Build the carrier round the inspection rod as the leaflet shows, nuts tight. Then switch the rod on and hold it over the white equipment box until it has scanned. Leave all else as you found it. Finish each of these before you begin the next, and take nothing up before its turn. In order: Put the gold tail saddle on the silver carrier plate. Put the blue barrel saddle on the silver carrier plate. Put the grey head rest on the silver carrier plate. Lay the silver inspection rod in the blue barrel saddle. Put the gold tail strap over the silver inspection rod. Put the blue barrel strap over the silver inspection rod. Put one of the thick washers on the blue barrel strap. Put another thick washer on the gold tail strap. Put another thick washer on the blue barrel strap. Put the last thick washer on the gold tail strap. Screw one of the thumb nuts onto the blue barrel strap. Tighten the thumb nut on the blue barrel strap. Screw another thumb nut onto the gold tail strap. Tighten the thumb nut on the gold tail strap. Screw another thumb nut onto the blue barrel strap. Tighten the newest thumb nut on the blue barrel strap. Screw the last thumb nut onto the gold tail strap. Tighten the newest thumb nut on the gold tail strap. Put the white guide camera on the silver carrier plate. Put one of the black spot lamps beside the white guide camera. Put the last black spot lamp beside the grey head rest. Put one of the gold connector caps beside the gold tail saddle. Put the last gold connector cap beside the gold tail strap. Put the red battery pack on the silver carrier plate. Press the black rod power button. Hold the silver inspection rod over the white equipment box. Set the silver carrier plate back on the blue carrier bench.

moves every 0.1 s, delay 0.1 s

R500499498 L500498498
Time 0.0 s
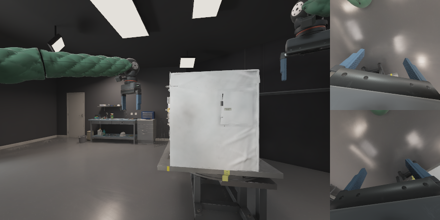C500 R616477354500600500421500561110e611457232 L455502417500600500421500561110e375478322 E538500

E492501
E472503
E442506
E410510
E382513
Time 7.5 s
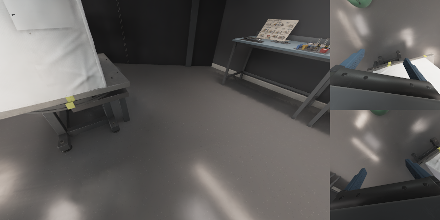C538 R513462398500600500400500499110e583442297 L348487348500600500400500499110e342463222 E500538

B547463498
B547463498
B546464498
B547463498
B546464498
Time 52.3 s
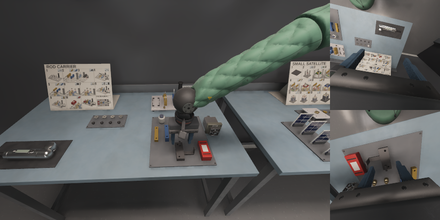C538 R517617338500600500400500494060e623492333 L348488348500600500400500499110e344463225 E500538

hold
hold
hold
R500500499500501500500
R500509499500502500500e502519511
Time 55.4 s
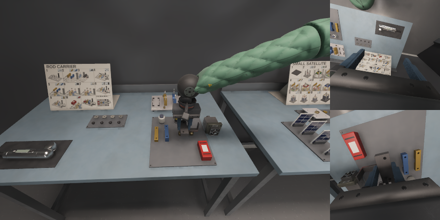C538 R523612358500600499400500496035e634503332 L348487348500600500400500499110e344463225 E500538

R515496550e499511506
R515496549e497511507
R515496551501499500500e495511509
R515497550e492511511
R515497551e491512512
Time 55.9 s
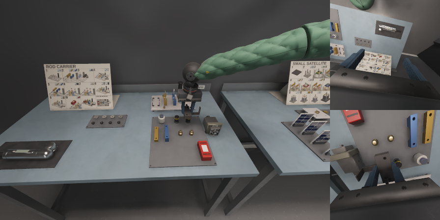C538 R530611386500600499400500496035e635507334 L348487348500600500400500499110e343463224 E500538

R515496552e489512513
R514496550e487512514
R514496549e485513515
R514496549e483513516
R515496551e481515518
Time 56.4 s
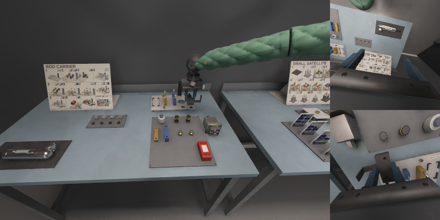C538 R537610414500600499400500495035e631512339 L348488347500600500400500499110e343463223 E500538

R515497551e479516519
R514501548501499500500e477517519
R511509539
R508519528
R504526514
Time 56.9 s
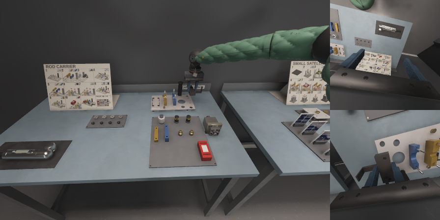C538 R544611440499600499400499494035e622520346 L348488347500600500400500499110e343463223 E500538

R502529505
R501526500
R501521499
R501511499
hold
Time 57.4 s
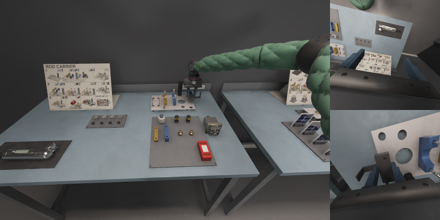C538 R546626445500600500400500495035e620529350 L348487347500600500400500499110e343463223 E500538

hold
hold
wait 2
R501499499
R500501498501501499500
R500503498
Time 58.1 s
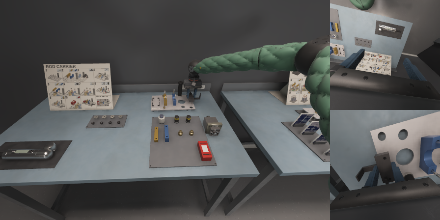C538 R546627445500600500400500495035e620529350 L348488347500600500400500499110e343463223 E500538

R501503498e492505505
R501503499e492505505
R501502499
R501503499
R501503499
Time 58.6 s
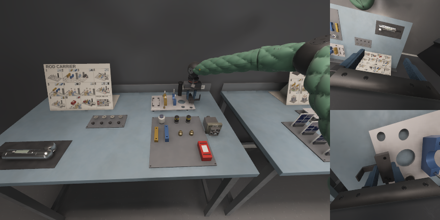C538 R545629444500600500400500495035e619529350 L348488347500600500400500499110e343463223 E500538

R501503499
R501503499
R501502499
hold
hold
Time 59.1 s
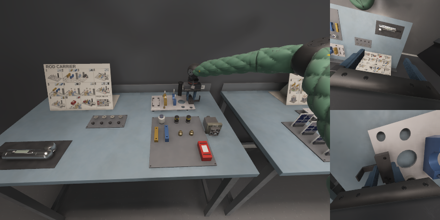C538 R545632445500600500400500495035e619531351 L348488347500600500400500499110e343463223 E500538

R501498499
hold
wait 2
R501499499500500500519
R501500499
hold
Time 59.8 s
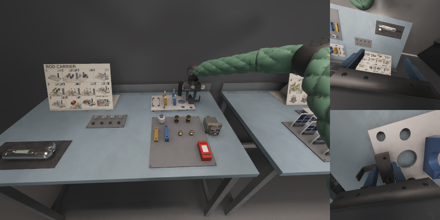C538 R545632445500600500400500495050e619531351 L348488347500600500400500499110e343463223 E500538

hold
R501499498
hold
R501495498
R501487497
R501480491
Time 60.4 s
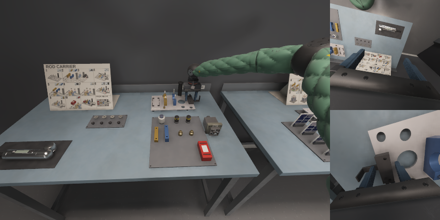C538 R545632444501600500400501495054e619531351 L348488347500600500400500499110e343463223 E500538

R501477477
R501477464e516484487
R501480455e519482484
R500482452e519485484
R500483451e519487484
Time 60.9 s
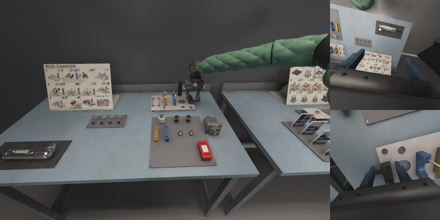C538 R545621431501600501400501495054e628522344 L348488347500600500400500499110e343463223 E500538

R500484452e518488484
R500484452e516488484
R500484451e516488483
R501483452e516490483
R501483452e515491484
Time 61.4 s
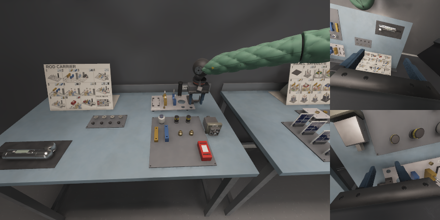C538 R545613405501600501400501495054e640513332 L348488347500600500400500499110e343463223 E500538

R500484452e514491484
R500483451e514491483
R500483452e513493484
R500484453e512492484
R500485455e511492485
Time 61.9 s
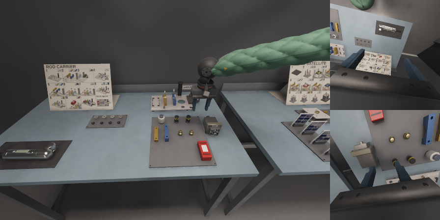C538 R545604379501600501400501495054e649507321 L348488348500600500400500499110e343463224 E500538

R500486459e509494487
R500489470e507495491
R501493480
R501497491
hold
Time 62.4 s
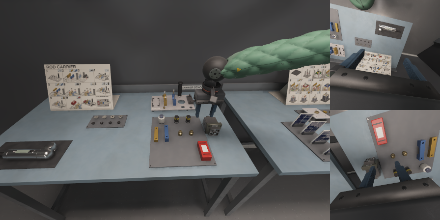C538 R545598361501600501400501495054e655503314 L348488348500600500400500499110e343463225 E500538

hold
hold
hold
L498503497500501500500
L490513495500503501500e495505503
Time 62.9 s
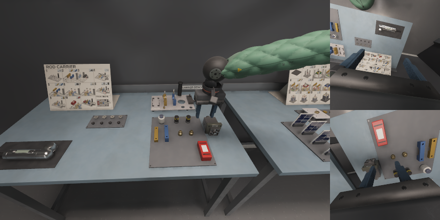C538 R545598361501600500400501495054e655503314 L348488348500600500400500499110e343463224 E500538

L481525493500506501500e491510499
L475538491499509501500e486516497
L470551489499513502500e481522495
L468561488499516502500e479527493
L470571486498519502500e476532492
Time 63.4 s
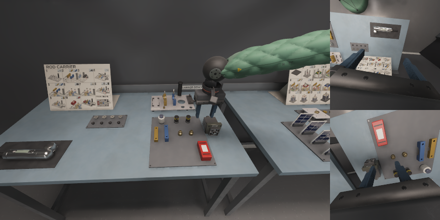C538 R545598361501600500400501495054e654503314 L336505345498600499401498513110e336471220 E500538

L474582485497522501500e474538493
L482587485497525501500e474541494
L490593486498529500500e474545496
L500591488498531500500
L511591489498532499500
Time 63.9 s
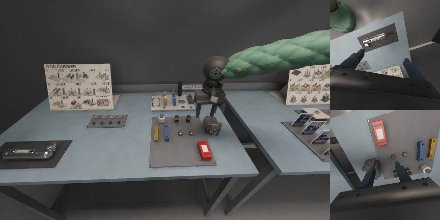C538 R545598361501600500400501495054e655503314 L324551338496600496416499555110e323493213 E500538

L521585491499532499500e478548506
L528576492500532498500e480548508
L533570493501532497500e482548509
L534559495501529498500e485543512
L533546496501524498500e488536512
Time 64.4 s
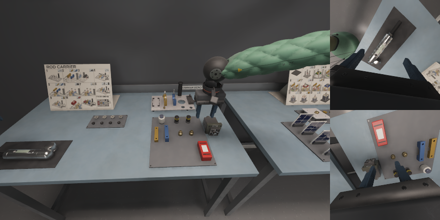C538 R545598361501600500400501495054e655503314 L335597333497600497463501593110e313517213 E500538

L531536496501521498500e491530513
L524525496501516498500e493524509
L516515497501510499500
L508505498
L503500499
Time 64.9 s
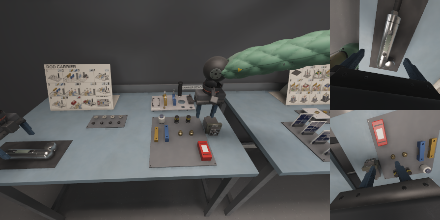C538 R545598361501600500400501495054e655503314 L349615332500600500497500600110e309528216 E500538

L500498499500500500500
L500498499
hold
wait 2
L502496498
hold
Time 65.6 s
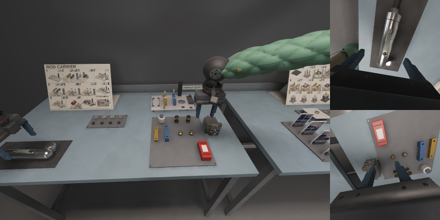C538 R545598361501600500400501495054e655503314 L349616332500600500498500600110e309528216 E500538

hold
hold
L500506500500500500460
L500514500
L500521500
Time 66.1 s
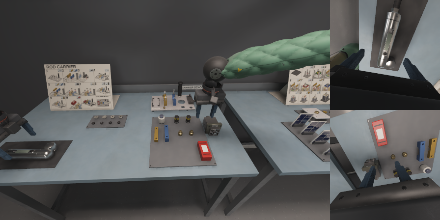C538 R545598361501600500400501495054e655503314 L349617332500600500497500600110e309529217 E500538

L499524501501499500500
L500524500
L501522499
L502519499
L501515499
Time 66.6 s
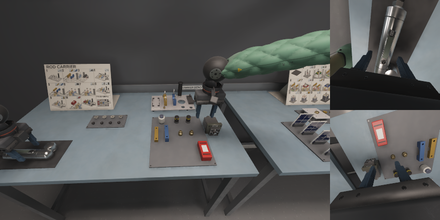C538 R545598361501600500400501495054e655503314 L349630333500600500497500600070e308532220 E500538

L501507499
hold
hold
L501498499500500500460
L500498499500500500460
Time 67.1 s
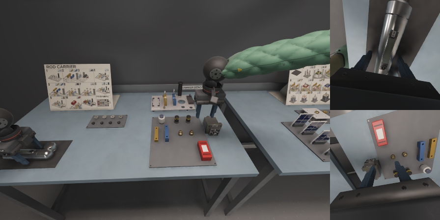C538 R545598361501600500400501495054e655503314 L349634333500600500497500600070e307534221 E500538

L500498499500500500460
L501498499500500500460
L501498499500500500460
L501498499500500500490
L501498499500500500490
L501498499500500500490
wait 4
L503488500
L507478502
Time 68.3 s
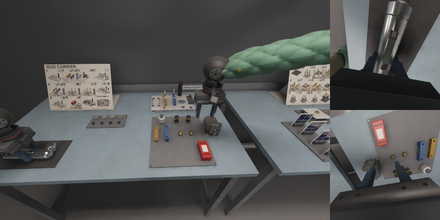C538 R545598361501600500400501495054e655503314 L349634333500600500497500600044e308534221 E500538

L520475510
L535478518
R501499499 L544485525
L547489527
L548491527
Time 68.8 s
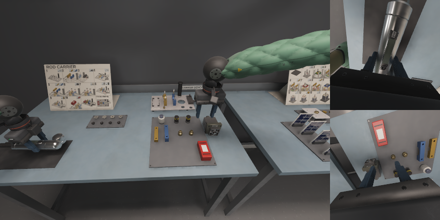C538 R545598361501600500400501495054e655503314 L362624340500600500496500600044e306545229 E500538

L548491526
L549491525e512566557
L549491526e518559561
L548490526e522553560
L549491527
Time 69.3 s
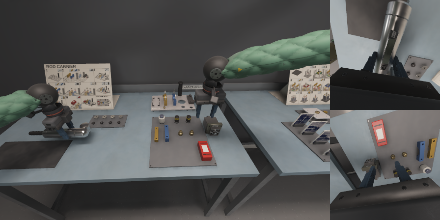C538 R545598361501600500400501495054e655503313 L387621355500600500496500600044e309578256 E500538

L549492526
L548491526
L547490526
L547491525e534514555
L549490526e529494554
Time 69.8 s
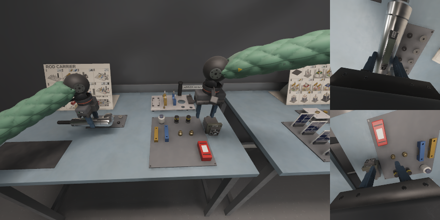C538 R545598360501600500400501495054e655503313 L412617369500600500496500600044e325599287 E500538

L547490526e524478550
L548490526e526472550
L547490525501499500500e525467546
L548490526e530471546
L547490526e536487543
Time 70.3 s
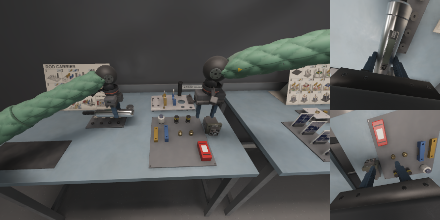C538 R544598360501600500400501495054e654503312 L438614384500600500496500600044e338587313 E500538

L548490526e538485542
L546490526e539484539
L546490526e543492537
L547491525e546498535
L546491526e546498532
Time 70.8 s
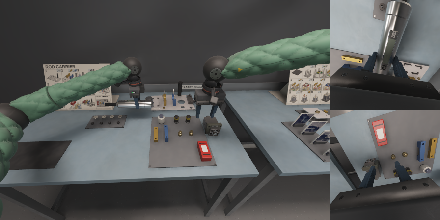C538 R544598360501600500400501495054e654503312 L464610399500600500496500600044e358579335 E500538

L547490527
L547491526
L546491525
L546491526
L546491526
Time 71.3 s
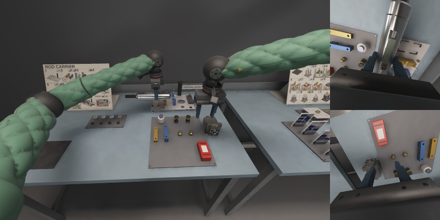C538 R544598360501600500400501495054e654502312 L489606414500600500496500600044e383576350 E500538

L545491526
L545491526e555492517
L546491527e559489516
L544491526e559489513
L546491526501499499500e561489510
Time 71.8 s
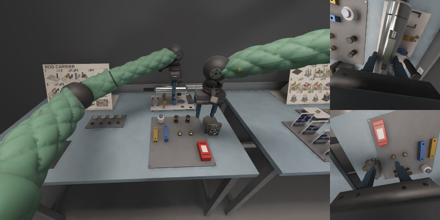C538 R544598359500600500400500495054e653502312 L514603429500600500496500600044e410571360 E500538

L543494525
L535504521
L526514515
L514525509
L504529504
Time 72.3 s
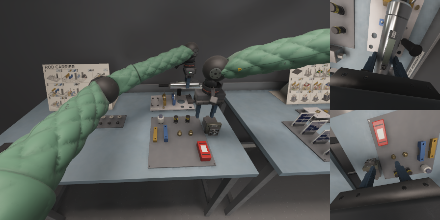C538 R544598359500600500400500495054e653502312 L536604441500600500495500600044e436567364 E500538

L499528501
L498521499
L498511499
hold
hold
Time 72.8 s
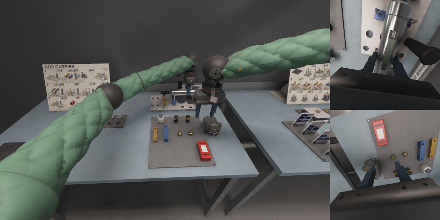C538 R544598359500600500400500495054e653502312 L537617443500600500495500600044e438575363 E500538

L499497498
hold
hold
L498497499
L497497499e508499500
Le508498500
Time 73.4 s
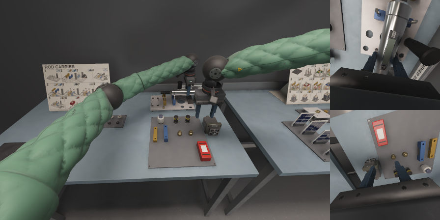C538 R544598359500600500400500495054e653502312 L537617443500600500495500600044e438575363 E500538

hold
hold
L499498498
L499500498500499500500
L499502499500498500500
